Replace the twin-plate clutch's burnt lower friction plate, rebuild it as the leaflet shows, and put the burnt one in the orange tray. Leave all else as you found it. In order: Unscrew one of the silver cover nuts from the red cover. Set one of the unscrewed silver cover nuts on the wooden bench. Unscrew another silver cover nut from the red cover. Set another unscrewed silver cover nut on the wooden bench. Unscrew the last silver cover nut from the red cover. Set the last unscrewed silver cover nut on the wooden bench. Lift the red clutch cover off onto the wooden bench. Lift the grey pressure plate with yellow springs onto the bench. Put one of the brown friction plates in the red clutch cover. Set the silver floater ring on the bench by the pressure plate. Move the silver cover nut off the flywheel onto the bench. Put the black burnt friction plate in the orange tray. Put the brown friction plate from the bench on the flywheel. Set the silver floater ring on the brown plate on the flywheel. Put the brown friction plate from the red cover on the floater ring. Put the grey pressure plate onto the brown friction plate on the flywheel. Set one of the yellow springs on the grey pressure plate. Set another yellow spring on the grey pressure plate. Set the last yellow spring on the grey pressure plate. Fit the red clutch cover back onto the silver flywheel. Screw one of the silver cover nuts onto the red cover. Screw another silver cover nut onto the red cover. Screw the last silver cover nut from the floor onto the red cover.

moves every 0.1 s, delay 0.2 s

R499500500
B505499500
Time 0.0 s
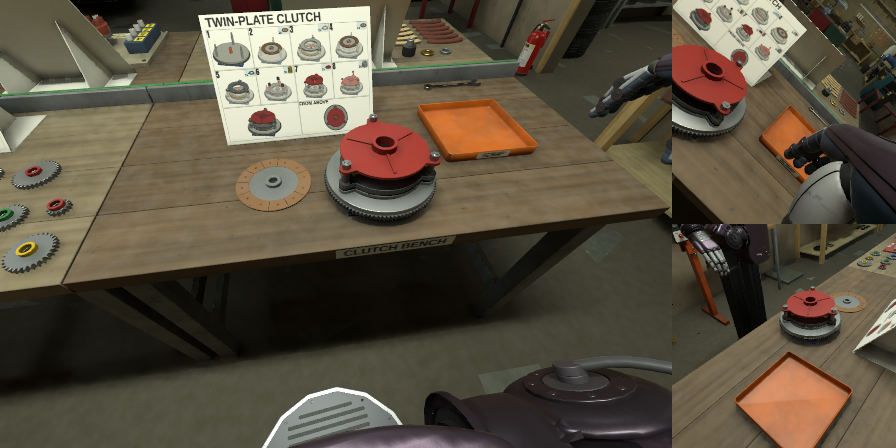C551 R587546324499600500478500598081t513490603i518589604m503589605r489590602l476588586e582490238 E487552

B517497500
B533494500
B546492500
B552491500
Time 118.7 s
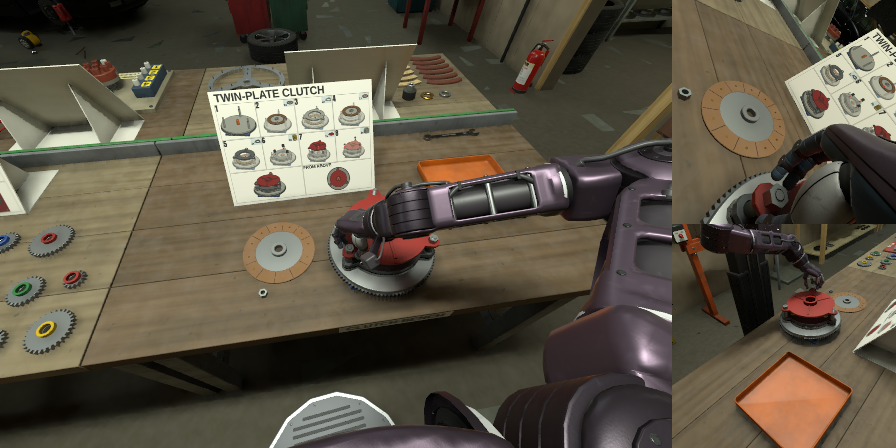C551 R504616328499600498443501582029t513518605i520560606m505560605r491534555l482533549e581552307 E487552

R497500498500541499500e444461530
R500500499500534498500e433435525
R502498502501522498500e453449513
R502499501501509498500e480480503
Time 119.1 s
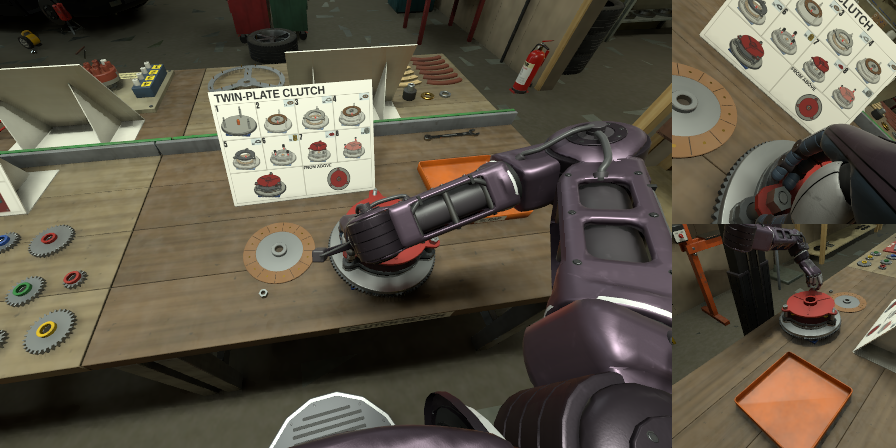C551 R503616327497600499500501600029t513518605i520560606m505560605r491534555l482533549e560540318 E487552

R502500500
hold
Rt500502500i500498500m500499500l500499501
Rt500506500i500494500m500490500
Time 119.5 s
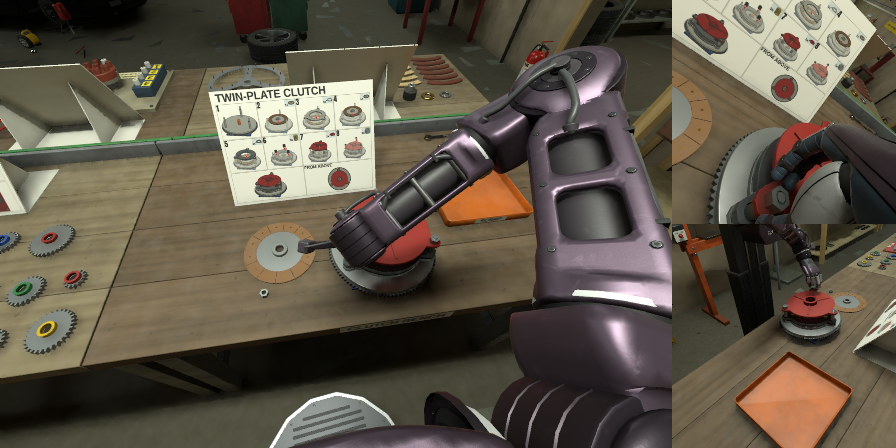C551 R504616328499600500513500599029t513518605i520560606m505560605r491534555l482533549e556535319 E487552

Ri500494500
Rt500505500i500493500m500495500
Rt500505500m500500499
Rt500501499i500498499m500499499
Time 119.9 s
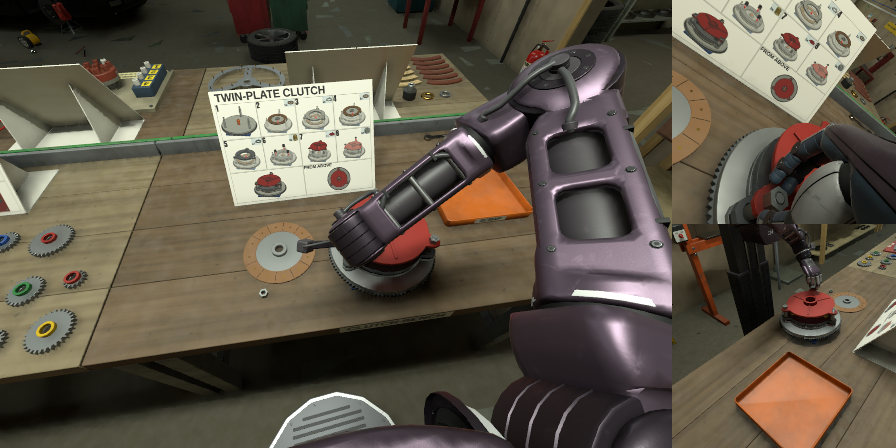C551 R504616328499600500513500599018t513523605i520554606m505553606r491534555l482532550e556535319 E487552

Rt500505499i499497499m500496499r500500499l501500499
Rt500509497i499495498m500493498r500500497l501500498
Rt500508498
Rt501509497l501500498
Rm499494498r500500498l501500498
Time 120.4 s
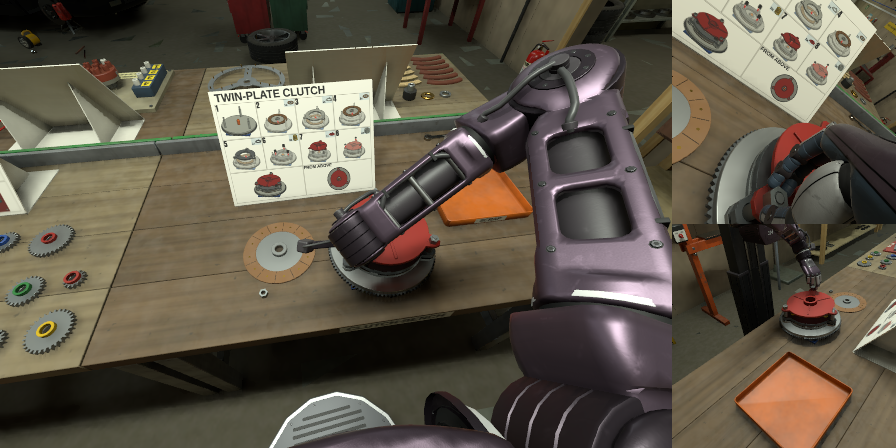C551 R504616328499600500513500599013t513526604i520551605m506552605r491534554l482532549e555535319 E487552

Rr500500498
Ri499496499r500500498l500500498
Rt501509498r500500498l500500498
R499499499500496500500i499495499m500493498r500500498
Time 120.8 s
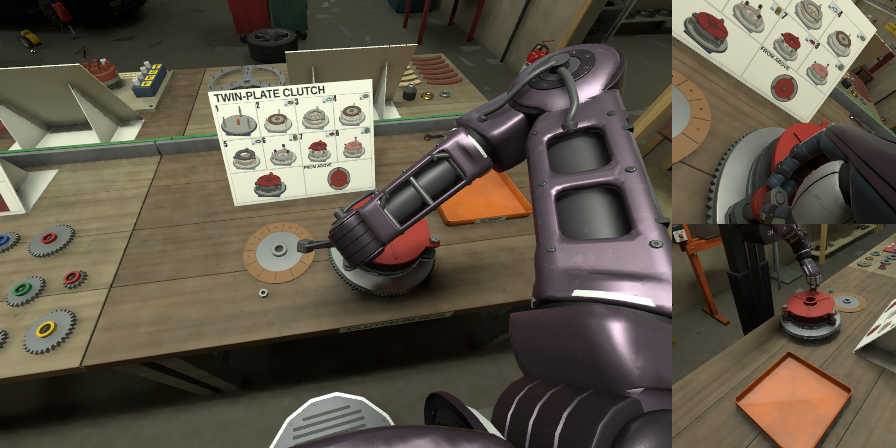C551 R504616328499600500513500599012t513526604i520550605m505552605r491534552l483532547e555535319 E487552

R499499499500481500500t500510497r500501498l500501498
R500499499500466500500t500511497r500501498
R500499498500459500500e544505483
R499499498500457500500t499512496m500493497r500501498l500501499e549516479
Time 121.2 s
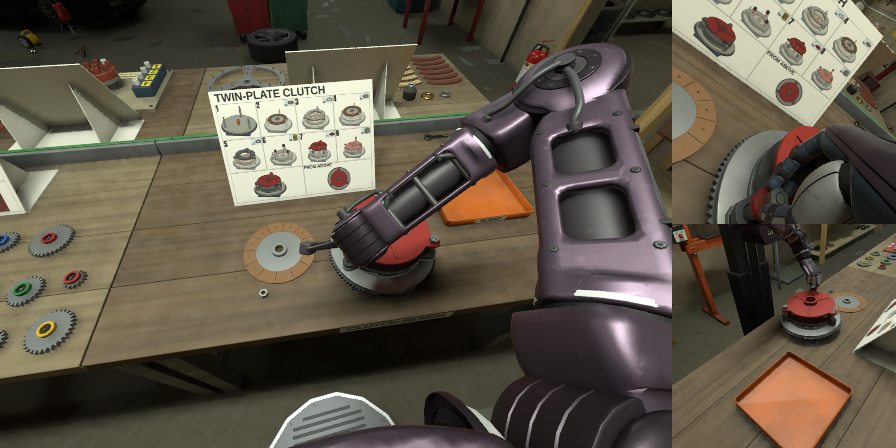C551 R504616328499600500502500600011t513526604i519549605m505551605r492534549l482533545e558534318 E487552

R499500499500456500500i500496498e547519477
R500499499500455501500r500501499e539515477
R500499499499457501500l500501500e526507483
R499500499500458500500e514499490
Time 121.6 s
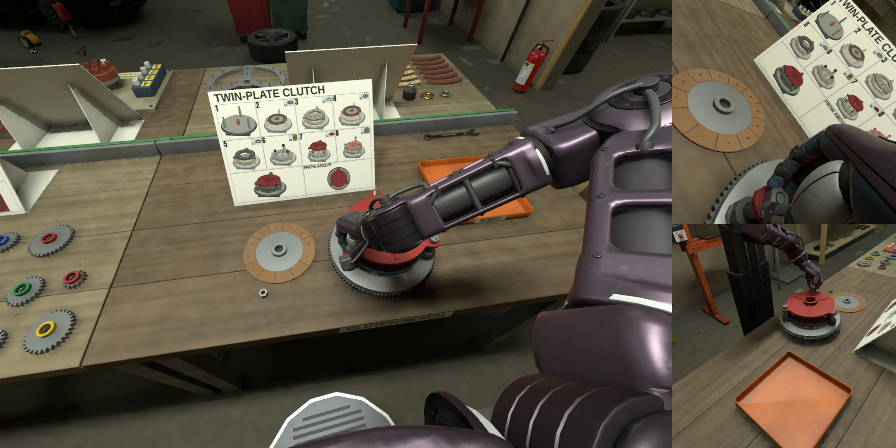C551 R503616328500600499445501583010t515527604i520549605m505550605r492535547l482534543e575538310 E487552

R499499499500464501500e500489498
R499499499500471501500e490479503
R499499501500475500500t497510496i499497499m499492496e488482505
R499499501501474500500e498505502
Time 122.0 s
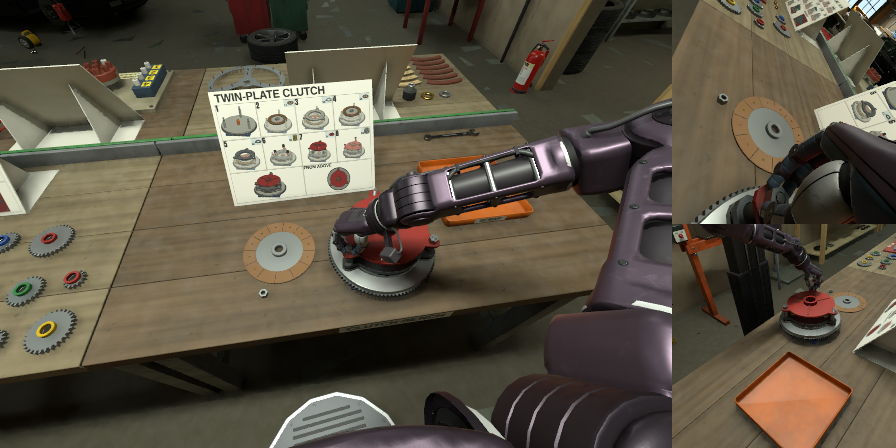C551 R504616327500600499406501535010t514528604i520549604m506551605r492536547l482535543e580536307 E487552

R498499501500471500500e507527500
R499499501500468500500e506534501
R499499501500463500500e496528506
R499499501500458500500e486517511
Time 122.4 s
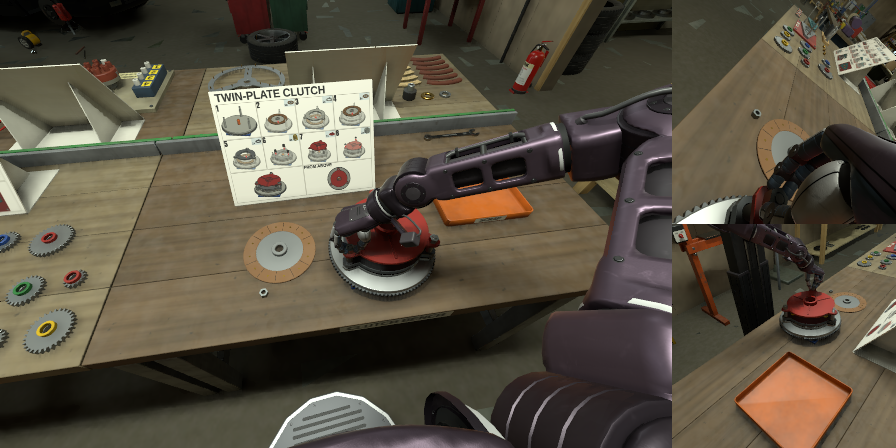C551 R504616328501600499400501503010t514527604i520548604m505550605r492536547l482535543e580539308 E487552

R498499500500456500500e478513515
R498499500500456500500e473510517
R498499500500456500500t496511496m500493497e469504517
R497499500500456500500e465500517
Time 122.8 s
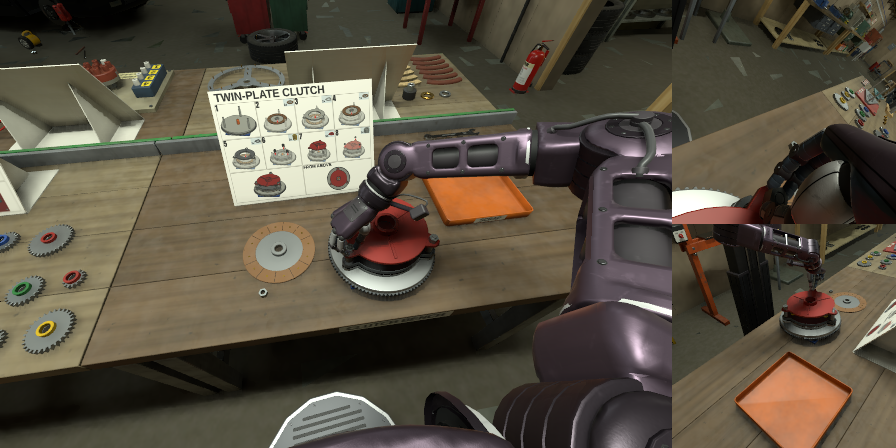C551 R504615328501600500418500443010t515527604i520549604m505550605r492536547l482535543e572548313 E487552

R497499500500456500500
R497499500500456499500
R497499500500456499500t495511497
R497499499501457499500e447458510
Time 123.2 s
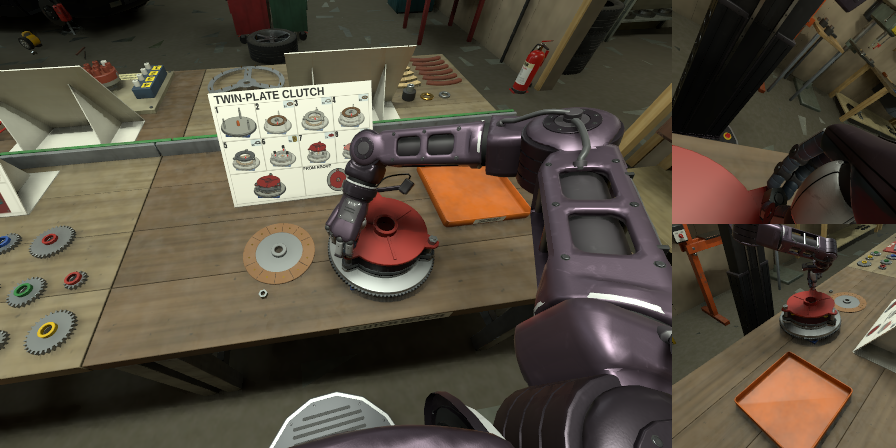C551 R503616328500600500466500406010t515527604i520549604m505550605r492536547l482535543e559550319 E487552

R497498499501471499500e460465505
R497498499500487499500e482485501
R498499499
hold
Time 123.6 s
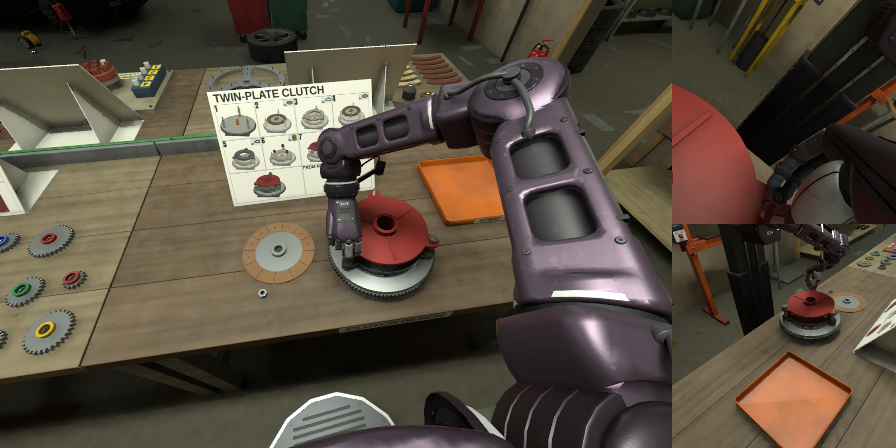C551 R504615328500600500513500401010t515527604i520549605m505550605r492536547l482535543e545537322 E487552

Rt494510496
Rt496506498i500498499m500496498
Rt500501500i500499500m500499500
Rt500498500i500502500m500502500
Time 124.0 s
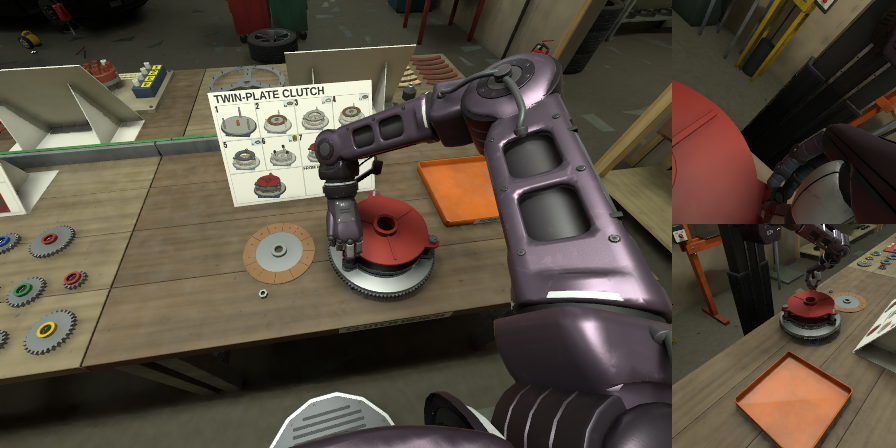C551 R504616328500600500514500401010t514528604i520550605m505551605r492536547l482535543e544538322 E487552

Rt500496500i500504500m500504500
Rt499492500i500508500m500508500r500500501l500500501
Rt498492500i500509500l500498502
Rt498495500i499507500r500498505l500499502
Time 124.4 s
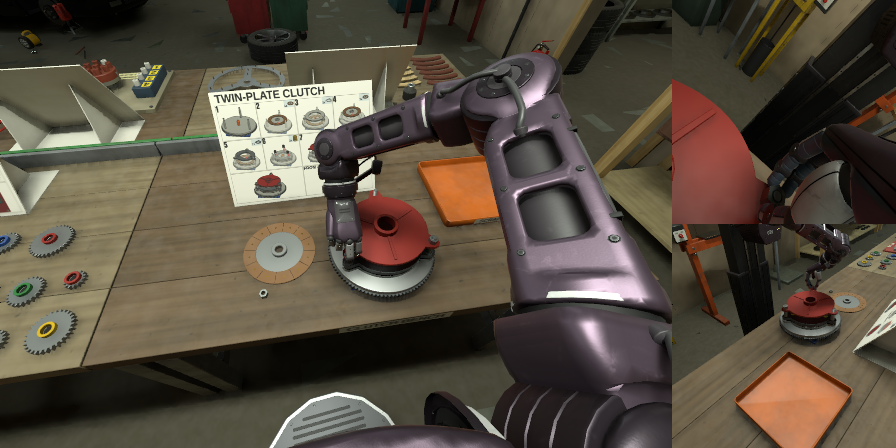C551 R503616328500600500514500401017t515524604i521553605m505554605r492536547l482535543e545538322 E487552

Rt499499500i499503500r500499503l501499504
Rr500498504l500500503
Ri500499500r500499503
Rl500500501
